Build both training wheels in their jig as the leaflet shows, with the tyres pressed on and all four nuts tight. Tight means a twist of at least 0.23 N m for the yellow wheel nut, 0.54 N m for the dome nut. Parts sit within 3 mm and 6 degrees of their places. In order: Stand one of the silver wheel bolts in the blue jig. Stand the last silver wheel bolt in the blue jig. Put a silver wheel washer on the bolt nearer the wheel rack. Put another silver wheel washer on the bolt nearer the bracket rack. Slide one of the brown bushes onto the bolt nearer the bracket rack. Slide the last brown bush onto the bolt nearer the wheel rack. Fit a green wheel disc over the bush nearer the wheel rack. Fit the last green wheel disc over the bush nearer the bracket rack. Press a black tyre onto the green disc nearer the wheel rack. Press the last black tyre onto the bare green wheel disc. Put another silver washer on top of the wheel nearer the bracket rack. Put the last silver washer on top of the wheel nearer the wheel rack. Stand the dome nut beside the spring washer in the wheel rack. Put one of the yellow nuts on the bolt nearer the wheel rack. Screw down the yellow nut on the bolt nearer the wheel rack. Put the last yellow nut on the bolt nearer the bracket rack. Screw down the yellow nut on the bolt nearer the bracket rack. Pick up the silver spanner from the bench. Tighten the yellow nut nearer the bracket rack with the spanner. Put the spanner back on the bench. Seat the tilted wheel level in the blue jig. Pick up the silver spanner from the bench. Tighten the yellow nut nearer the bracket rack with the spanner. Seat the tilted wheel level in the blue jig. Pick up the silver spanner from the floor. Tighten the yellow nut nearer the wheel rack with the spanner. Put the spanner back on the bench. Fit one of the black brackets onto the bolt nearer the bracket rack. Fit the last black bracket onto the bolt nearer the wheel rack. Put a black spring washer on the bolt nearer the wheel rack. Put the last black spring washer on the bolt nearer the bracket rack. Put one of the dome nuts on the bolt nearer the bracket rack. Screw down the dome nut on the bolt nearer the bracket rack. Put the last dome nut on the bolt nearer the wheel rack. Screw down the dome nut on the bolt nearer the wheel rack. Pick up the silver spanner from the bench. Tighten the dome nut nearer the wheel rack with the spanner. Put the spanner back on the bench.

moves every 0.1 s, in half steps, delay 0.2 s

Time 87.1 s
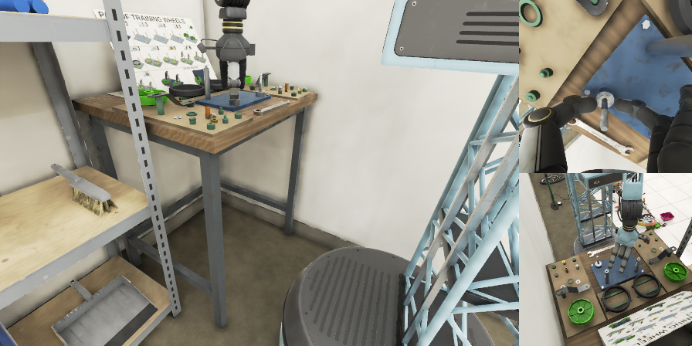C529 R483542456500600500491500600026t500474658i530623658m500524661r470623658e513369414

R500430500r500503497
R502408498r500503497
R504416503r500503497
R507434518498506500500r500503497
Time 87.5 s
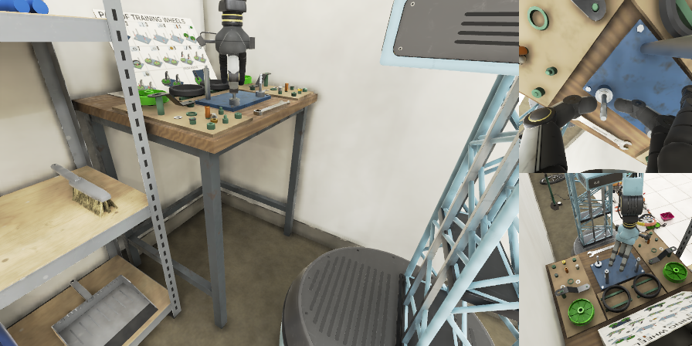C529 R483533456500600500492500600026t500474658i530624657m500524661r470620662e519362408

R515452536498514500500r500506494
R519462547500518500500
R519466549500518500500t500498500m500501500
R519478557498524500500t500497500m500502500
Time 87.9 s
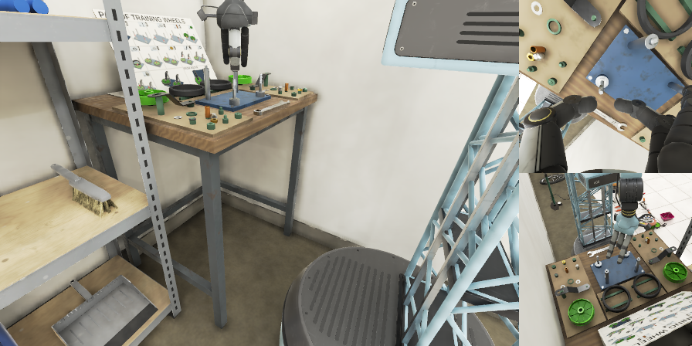C529 R485520460500600500498500600026t500474658i530624657m500524661r470618663e525357405

R521492566496530499500t500498500m500501500
R522502574496536499500t500496500m500504500
R522502574496536501500t500499500m500501500
R524500572496536501500t500496500m500504500
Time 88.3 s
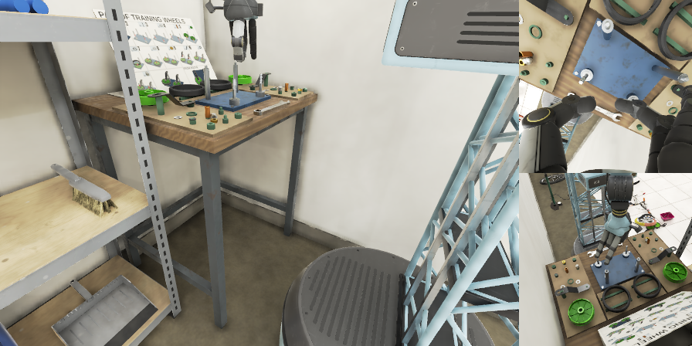C529 R489516473500600498516502599030t500472658i530625657m500525661r470619662e526359410

R526500575498536502500t500499500m500500499
R526500573498536502500t500496500m500503499
R527500571498536502500t500499500m500500499
R526500573498536502500t500496500m500504500
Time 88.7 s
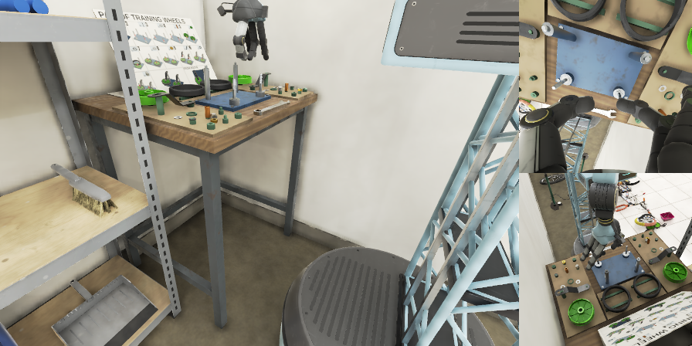C529 R493516487498600496541505591035t500470658i530625657m500528660r470619662e525363418

R525500570497536504500t500499500m500501500
R525500570497534504500t500496500m500504500
R525502570497534504500t500493504m500507504
R521518557498524502500t500490509m500510509
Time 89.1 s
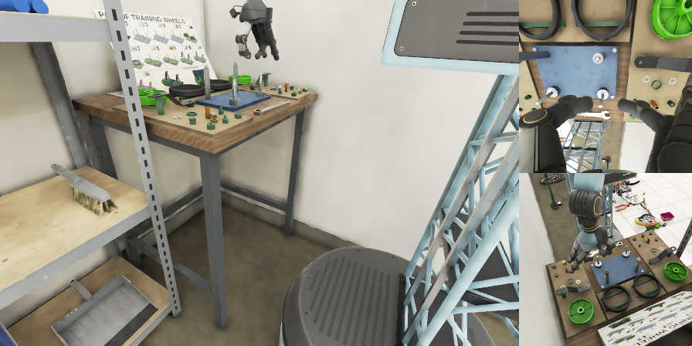C529 R498516502496600494563508578039t500467658i530625657m500530660r470619662e525368427

R520534543500512502500t500492508
R518542532500504502500
R519544528500504502500t500496503
R511552518t500499501
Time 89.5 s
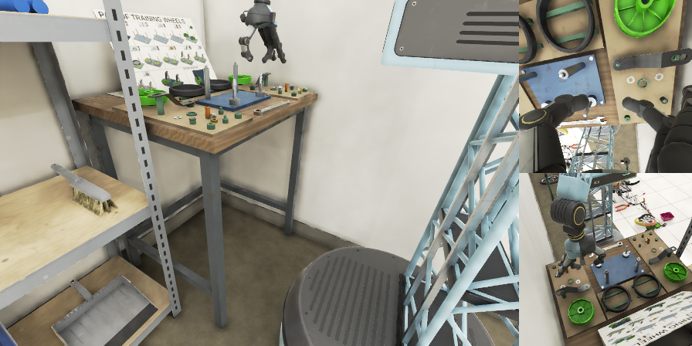C529 R503521513493600493573510568059t500458665i530625657m500540668r470619662e525374435

R505562505t500499500
R500568500t500502498
R502564500t500501499
R500542500t500501499
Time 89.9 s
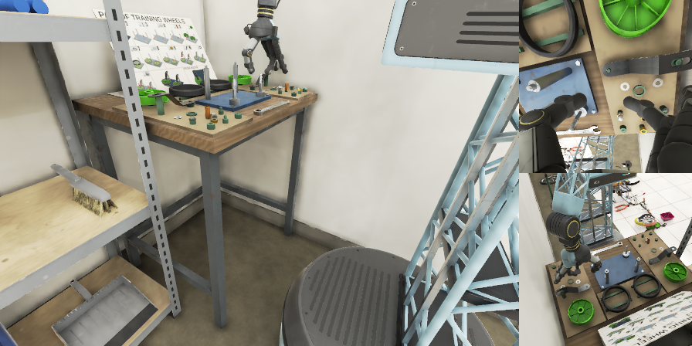C529 R504532516493599492574510567061t500456668i530625657m500541669r470619662e523382442

hold
hold
hold
hold
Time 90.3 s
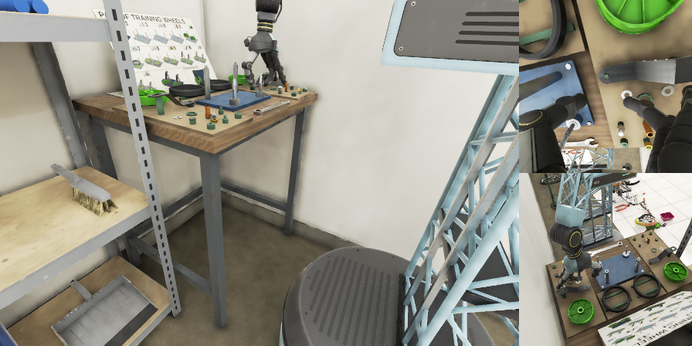C529 R505539516493599493574510567060t500457667i530625657m500541669r470619662e522384444

R500508498502500498500
R500516498505500497500
R500522498505500495500
R500522498505500495500
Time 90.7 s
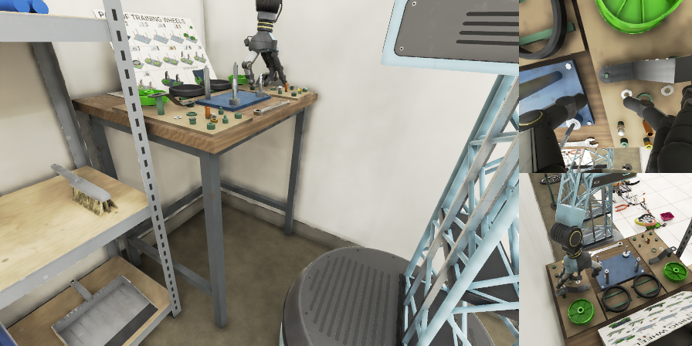C529 R505540516493600494574509567060t500457667i530625657m500541669r470619662e521385444

R500518498
R500512500
R500508500
R500508498
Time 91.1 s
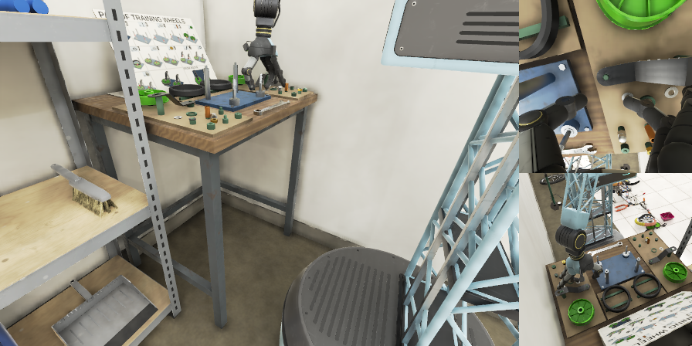C529 R505544515496600496574505567060t500457667i530625657m500541669r470619662e519387444

hold
hold
Rm500501502
hold
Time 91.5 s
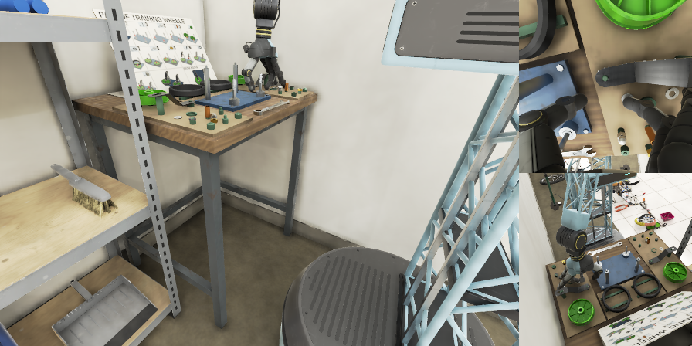C529 R505545516496600497574505567059t500457667i530625657m500540668r470619662e519387444

hold
Rm500502502
R498504498
R495504495
R494504491m500502502
R491504486m500501502
R489506485
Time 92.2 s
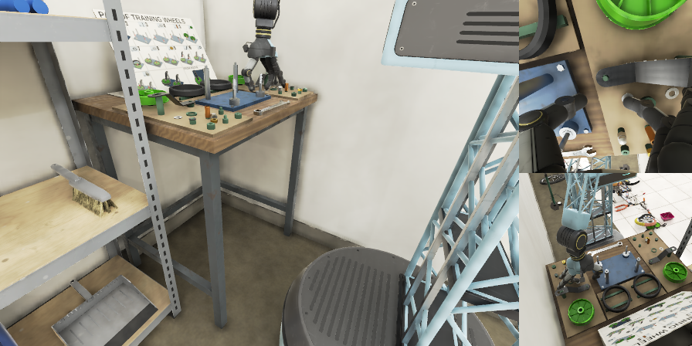C529 R505545515496600497574505567061t500457667i530625657m500541669r470619662e518387443

R489506485m500500502
R490506488
R491506486m500499502
R491506486
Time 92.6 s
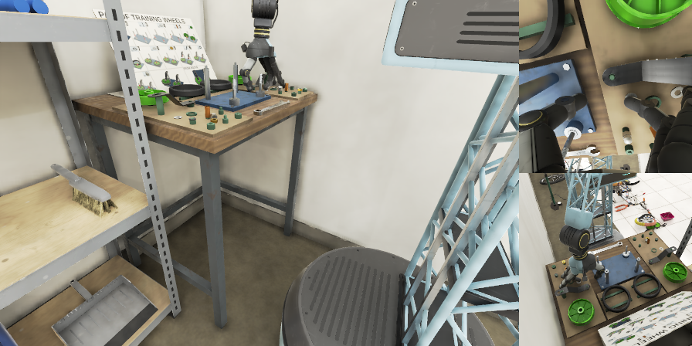C529 R503544513496600497574504567062t500457667i530625657m500542669r470619662e517386442

R490504488m500499501
R491504486
Rm500498500
hold
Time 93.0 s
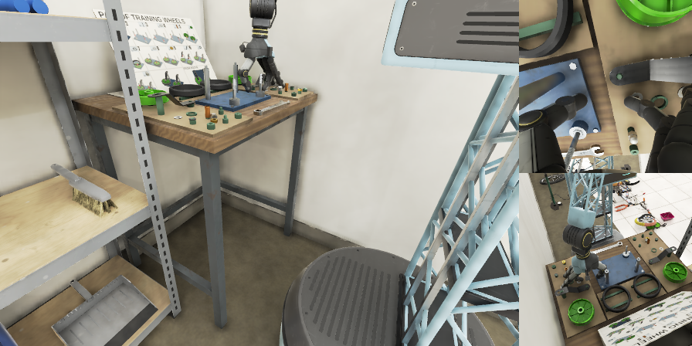C529 R501545511496600497574504567062t500457667i530625657m500542670r470619662e517386440

Rm500497500
Rm500497500
hold
R496496497m500497499
R496484497
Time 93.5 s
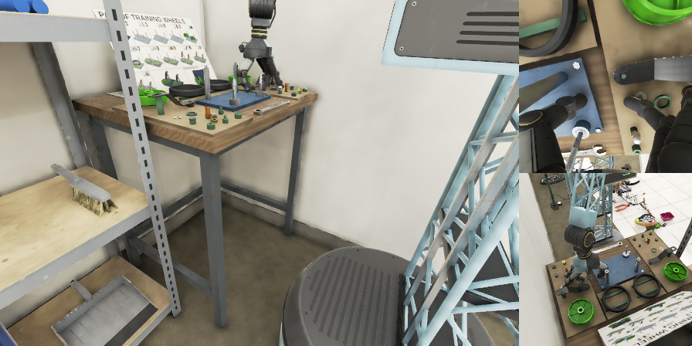C529 R501545510496600497574505567060t500457667i530625657m500541670r470619662e517386440

R503480505500498500500t500503496m500497495
R516486513502494498500t500506491m500495491
R522496521503492496500t500509492m500492492
R522500523503490496500t500509494m500491495
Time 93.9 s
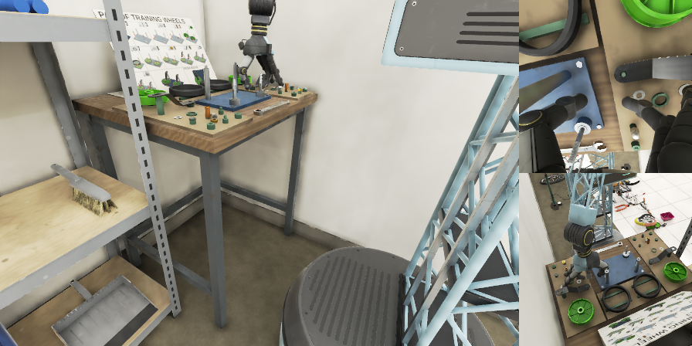C529 R502542511497600497573504568053t500460663i530625657m500536665r470619662e517384440

R522500523503490496500t500507498m500490498
R524502521503490496500m500494499
R521502518503492496500t500504501m500495500
Rt500504501
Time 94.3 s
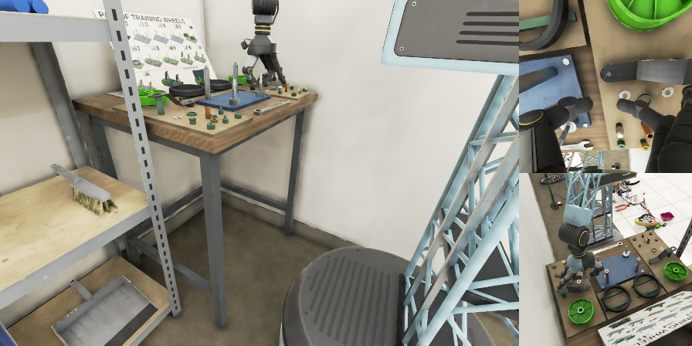C529 R506542516499600499568501573033t500469657i530625657m500526660r470619662e519385442

Rt500502501m500501500
Rt500503500i500498502m500498499r500505496
Rt500501500i500501500m500499500r500506495
R500498500500502500500t500498500m500503500r500505496
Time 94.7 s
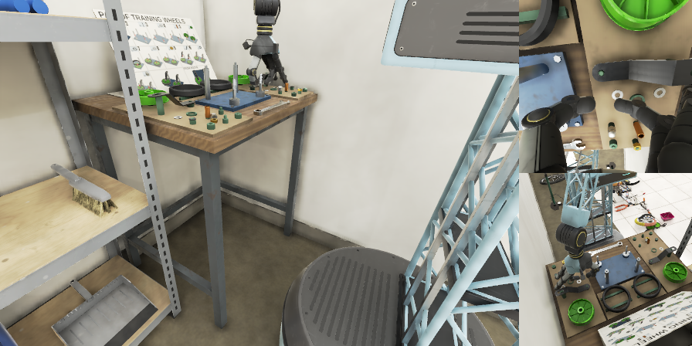C529 R508542517500600500567500575029t500472658i530624657m500525660r470619662e519385442

R502494502497510504500t500494500m500507500r500504497
R501488504493518507500t500491500m500510500
R503490507494514507500t500489505m500511505
R502496502497506504500t500489509m500511509
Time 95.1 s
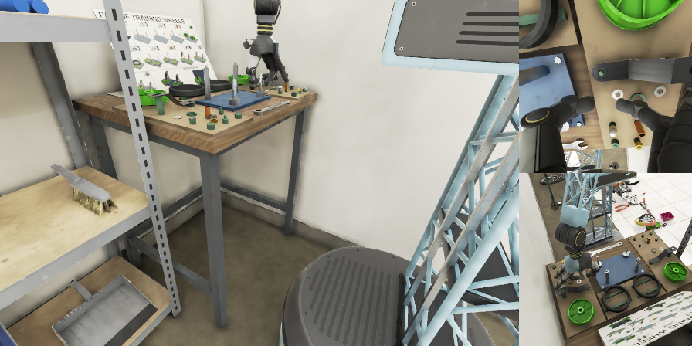C529 R508541517498600498571503570037t500468658i530625656m500529660r470624657e520385443

R500506498
R500512500
R500516500t500496503
R500516500t500499501
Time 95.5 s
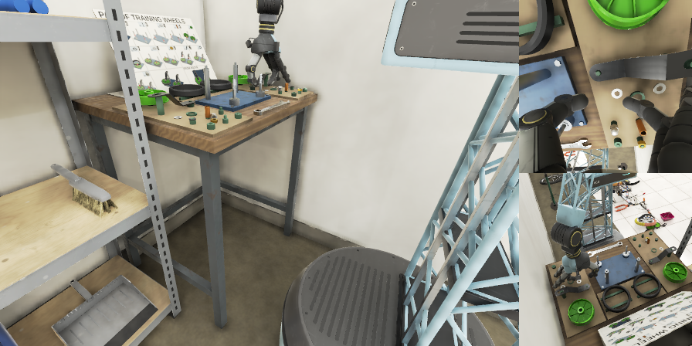C529 R508542517496600497573505568059t500458667i530625656m500540669r470624658e521385444

R500516498t500499500
R500514500t500502498
R500510500
hold
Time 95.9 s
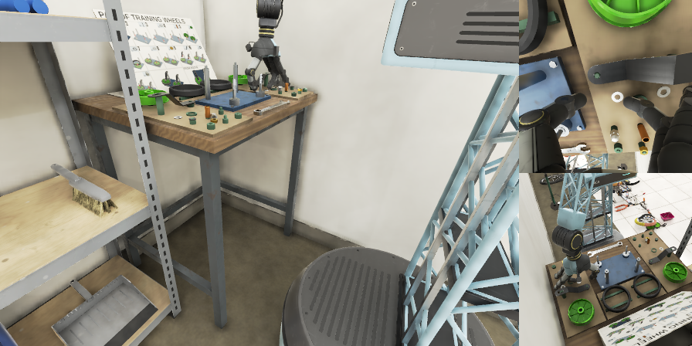C529 R508545517496600497573505568061t500456668i530625656m500540669r470624658e521387446

hold
R498502500m500501501
R494502499t500499500
R491502494t500499500
R489502492m500501501
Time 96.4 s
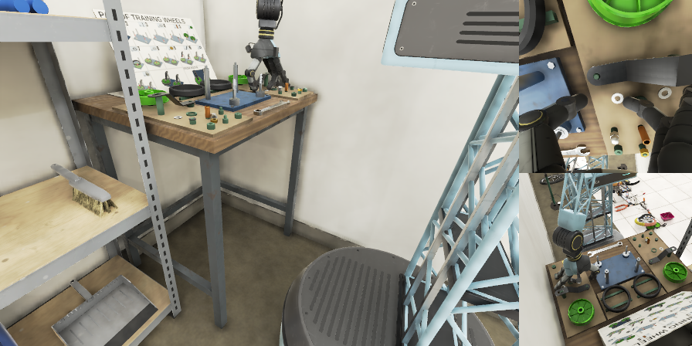C529 R507545517497600497573505568059t500458667i530625656m500540669r470624658e520388446

R490502490
R490502490
R490502490
R490502490
